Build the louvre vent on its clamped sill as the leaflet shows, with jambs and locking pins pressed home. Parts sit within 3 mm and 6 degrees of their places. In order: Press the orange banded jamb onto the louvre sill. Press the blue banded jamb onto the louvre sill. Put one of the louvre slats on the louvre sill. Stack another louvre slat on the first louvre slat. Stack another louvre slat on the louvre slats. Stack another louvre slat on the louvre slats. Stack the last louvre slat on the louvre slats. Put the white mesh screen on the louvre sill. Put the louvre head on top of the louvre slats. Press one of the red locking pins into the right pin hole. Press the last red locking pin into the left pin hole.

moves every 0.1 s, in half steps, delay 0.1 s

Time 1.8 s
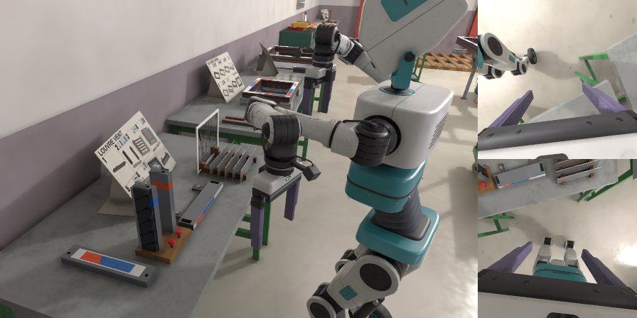C528 R569597517498600500563501577128e609552577 L524628406500600501438501422128e517580478

hold
B500500503
B500500512
B501500525
B502500537
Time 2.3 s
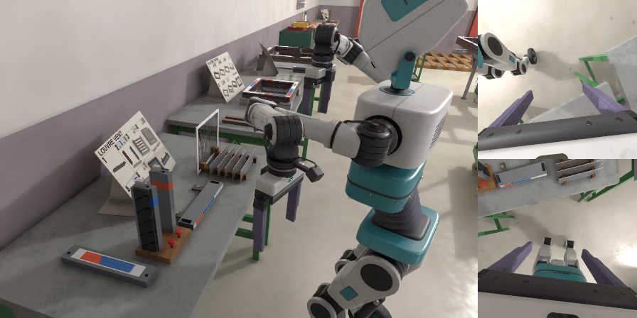C528 R568597516498600500562502579128e607552577 L526628403500600501440501420128e517580476

R499500499 L500500497 B502500547
R499500499 L501500499 B502500556
B502500564
L501500499 B503500570
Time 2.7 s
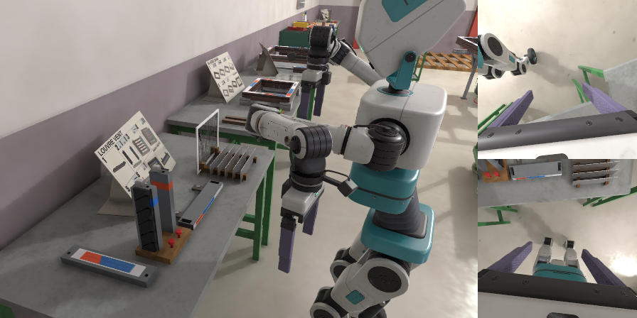C528 R561597504498600499547502589128e588552571 L541628386500600501455501411128e519579455

B503500575
B503500577
B502501576
R501500499 B502501574
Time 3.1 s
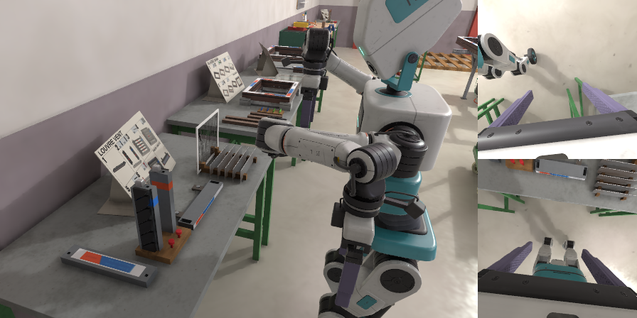C528 R556597488498600499525501597128e567552558 L563628368500600501477501403128e526579430

B503500571
B503500565
B502500557
B502500548
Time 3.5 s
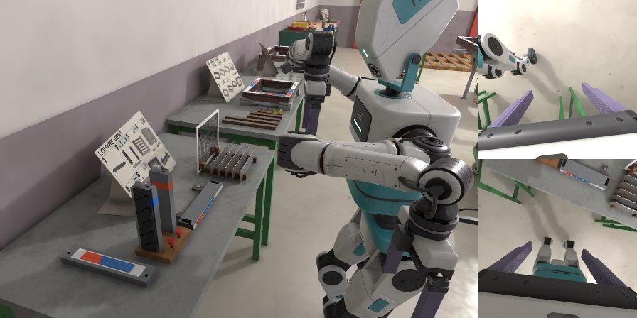C528 R555597472498600499505501600128e552552544 L585628357499600501497501400128e537579410

L500500500 B501500537
B501500525
R500500503 L499500501 B500500514
L497500500 B504500504
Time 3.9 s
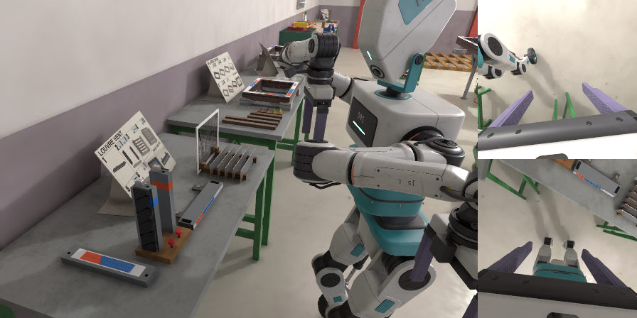C528 R555597466498600499497501600128e546551537 L596628353499600501505501400128e543579403

R499500501 L499500501 B515500500
B530500500
B543500500
B552500500
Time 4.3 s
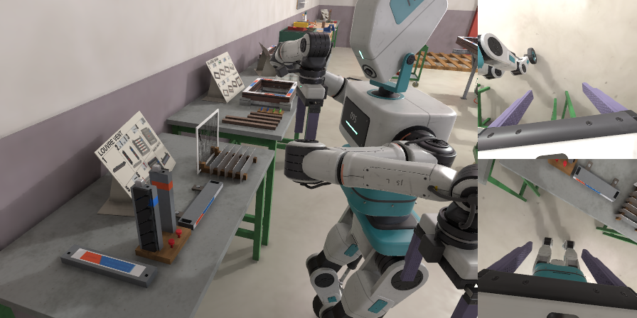C528 R544597466498600498497502600128e534552537 L584628353499600501505501400128e531579403

B556500501
B556500501
B550500501
B539500500
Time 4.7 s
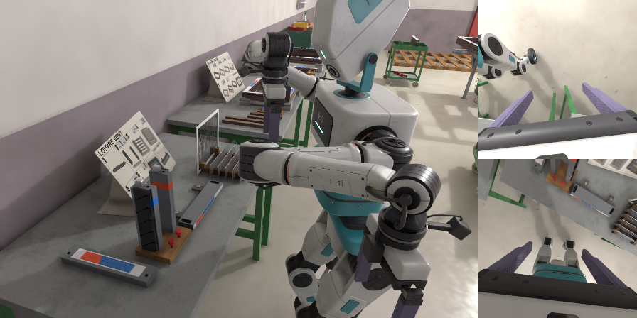C528 R519598465499600498497502600128e510552537 L560628353500600501505501400128e507580402

B525500500
B510500499
B501500491
B500500475
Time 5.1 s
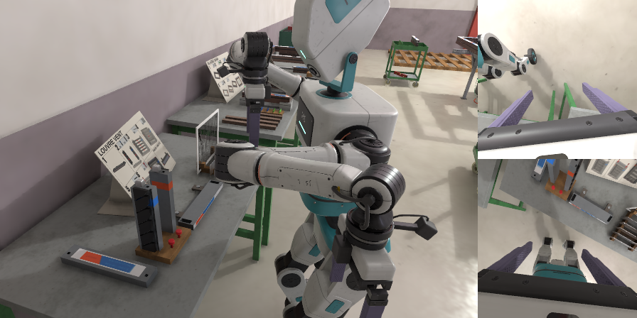C528 R513597466499600499498501600128e504552537 L552628353500600501504501400128e500580403

R500500503 L499500501 B502500457
L493500502 B504500444
B506500437
B506500436
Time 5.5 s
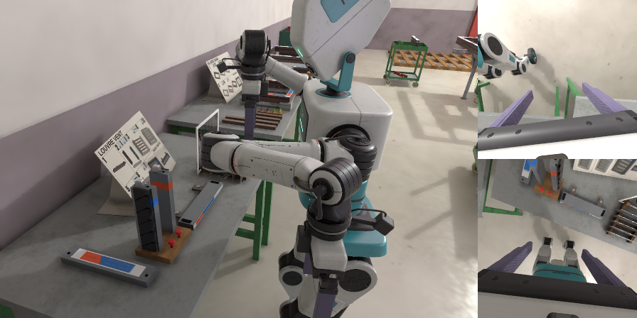C528 R511597476498600499511501599128e510552546 L535628359500600501491501400128e492580413

B505500440
B504500449
B503500463
L501500499 B502500481
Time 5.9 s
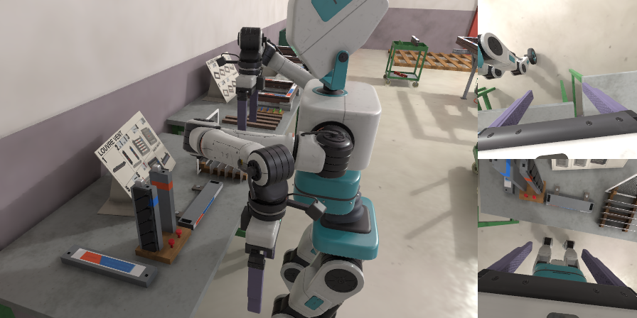C528 R510597490498600499528502596128e523552561 L512628370500600501473501404128e478580434

hold
R500500497 L503500497
hold
hold
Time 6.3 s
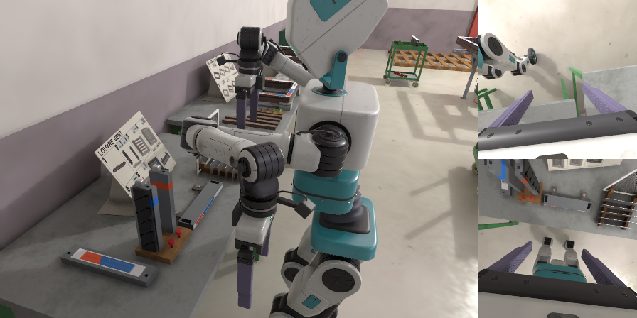C528 R510597490498600499529502596128e524552561 L511628370500600501473501404128e477580434

hold
R503504511500504500500e510490515 L505496491496500496500e500494503
R506510525500510500500e520482531 L514492480490502493500e501490504
R511516544500516500500 L522486468486502489500e503486506
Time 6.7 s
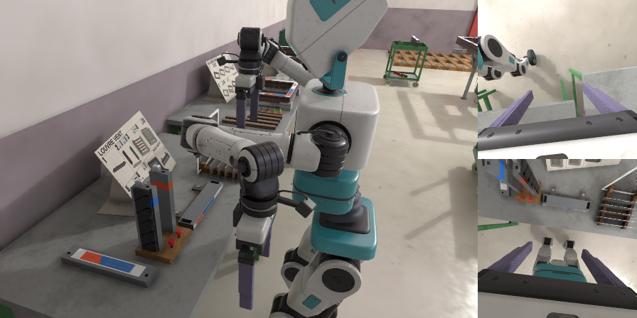C528 R510599493498600499533501595128e526550564 L513627369502600498472498404128e477578435

R514522555500520500500 L528482460481502485500
R515530568500526500500e528512569 L533476448476504482500
R517534580500530500500 L540470441471506478500
R520536586501532499500 L544464437470506477500
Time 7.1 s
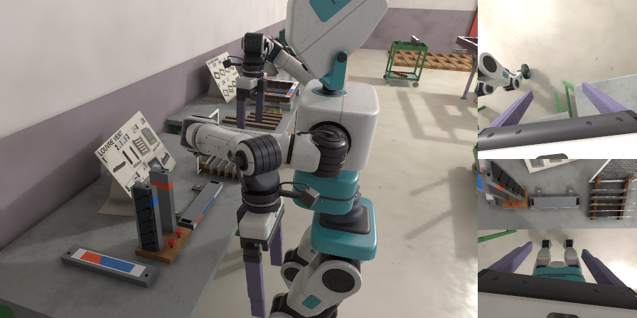C528 R513605507497600499550502587128e532552579 L520622358515597480468486406128e477581435

R523536586501534499500 L541460437470504477500
R521536584501534499500 L537456438470504477500
R520536586501532499460 L536450443470506474500
R520534586501532499460e566526567 L533442448470506474500
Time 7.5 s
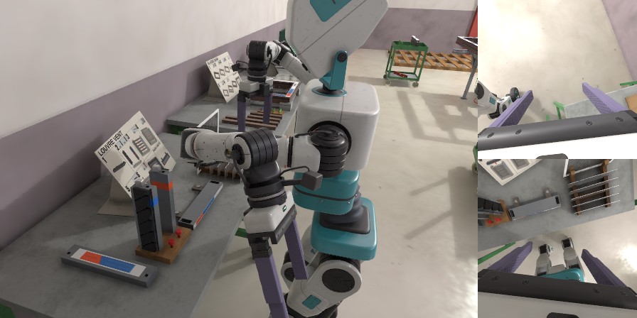C528 R518613526497600500570502571128e543559596 L528613345531586459461472412128e477588433

R520534586500532500460 L527436454471506475500
R519534585500532500500 L523434459473506474500
R519536585501532499460 L520434461473504474500
R517538586501532499460 L516430466473504474500
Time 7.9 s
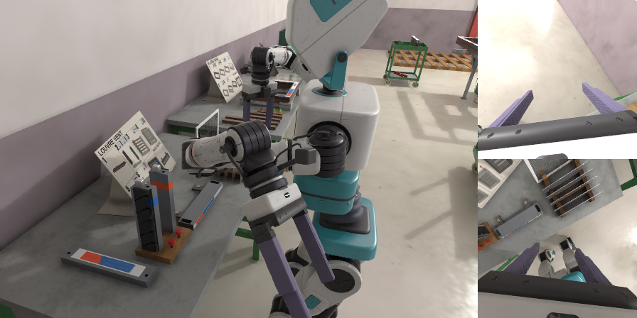C528 R522621544498600500585502552088e560567608 L533599336544568442451463421128e477595431

R517538586501532499460e581532537 L514424469473506474500
R517538586501534499460 L508422472473506474500
R519536585503534500463 L504422473471506472500
R520536583503532500500 L500420477471506472500
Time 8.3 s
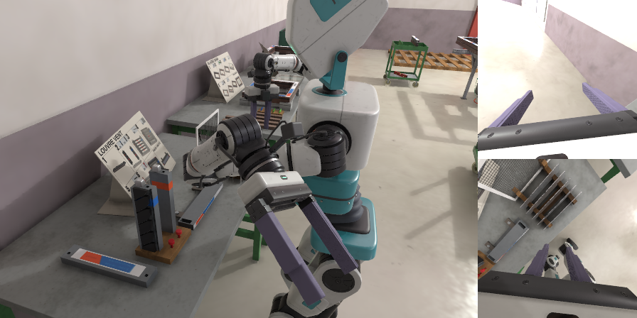C528 R525628561498600500595501532034e574573614 L535585331552548429442460430128e478600430

R520538583501532501500 L497416483473506474500
R519536585500532500500 L493416490474506472500
R519536585501532499500 L489416497474504472500
R520534583501532499500 L482416502474504472500
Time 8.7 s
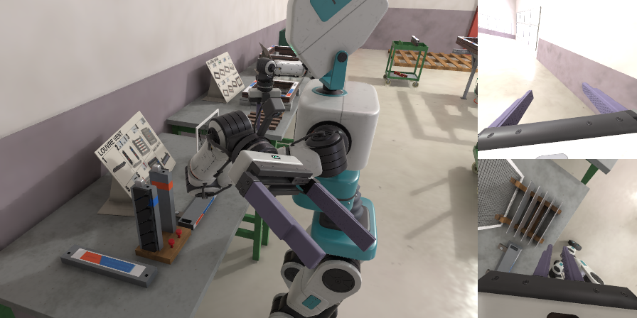C528 R529637581499600501600501505026e595582617 L534565328556518419429460442128e480609428

R521532582503532500500 L477416503474506472500
R520530575501530501500 L473414510473506471500
R517526566501526501500 L468416516471504472500
R515522556501520499500 L462418519473504474500
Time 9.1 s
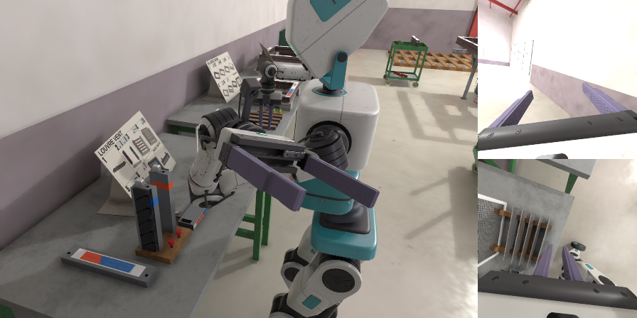C528 R533643596499600501599501484026e604585616 L529549329554494416420465451128e481613426

R511520546501516499500 L458420523474504472500
R506516534501514501500 L457424531474504472500
R505510524501510501500 L454426536473504474500
R503504514 L450430541473504474500
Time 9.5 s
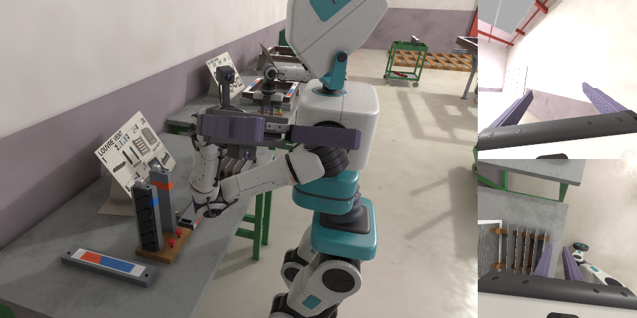C528 R535647605499600502596501473026e609586615 L520532335548467419413474459128e484619424

L443432545471504472500
L440434551471504472500
L439438555473504474500
L437444559473504474500
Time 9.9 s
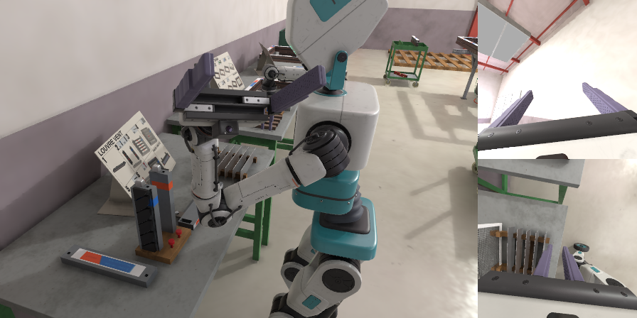C528 R535647606499600502596502472026e610586615 L508518345536442427407484467128e487625421

L436448563471504472500
L432454571470504474500
L429460576471504475500e518522478
L427466579471504475500
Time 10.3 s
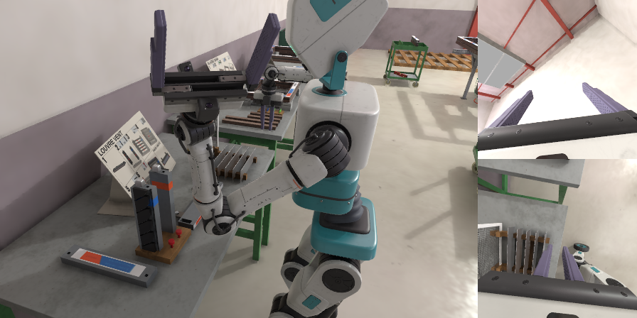C528 R535647606499600502596502472026e610586615 L492506361518420442404498472128e491630418

L431470581470504477500
L429476582470504477500
L428482586470504477500
L430488590468504478500
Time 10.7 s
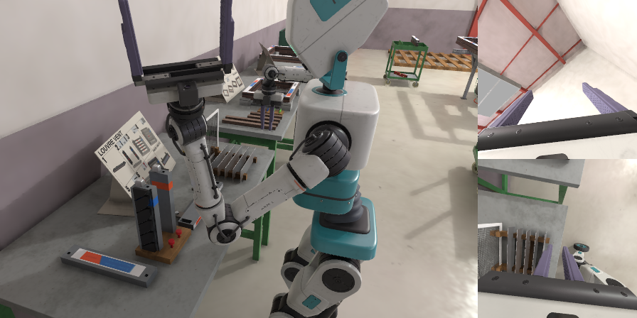C528 R535647606499600502596502472026e610586615 L476501379502408461404509474128e493634414

L432492593468506478500
L434498595468506478500
L434504600467506479500
L438512602466506481500
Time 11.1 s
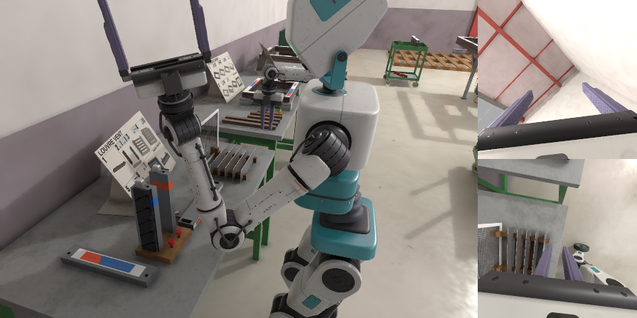C528 R535647606499600502596502472026e610586615 L462501400485402484405519474128e496635410

L445518594470506482500
L466514559480504489500
L488504521
hold
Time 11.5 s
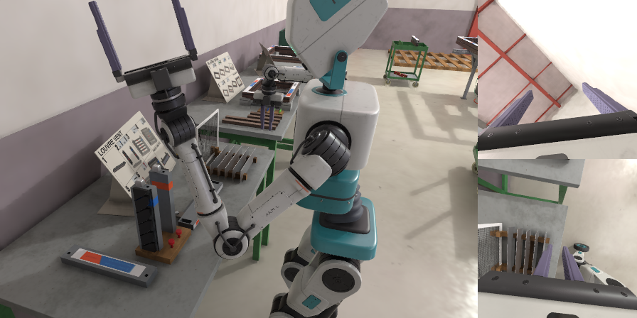C528 R535647607499600502596502472026e610586615 L454503413477403499406522474128e497636406

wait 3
L501500499
L501500499
L501500499
hold
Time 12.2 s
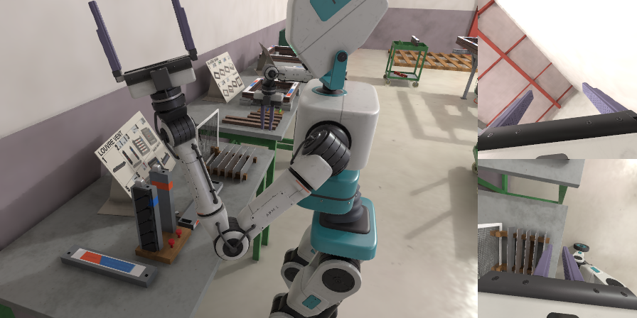C528 R535647606499600502596502472026e610586615 L454503412477403500406523474128e498636405

hold
L498496526493500499500
L494492555483502497500
L492488584474504495500
L489488601469506495500
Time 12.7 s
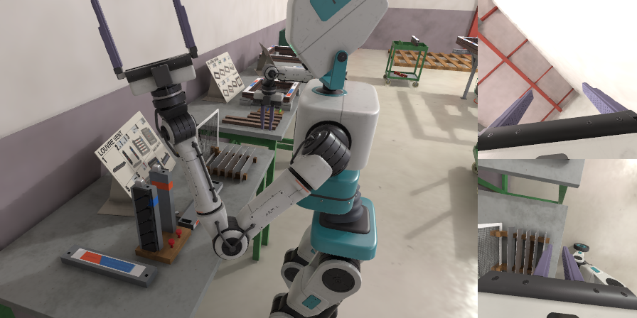C528 R535647606499600502596502472026e610586615 L453502420475403508406522473128e496634405

L489492609465506496500
L489498609463506495500
L489506606462504494500
L492514606460502495500
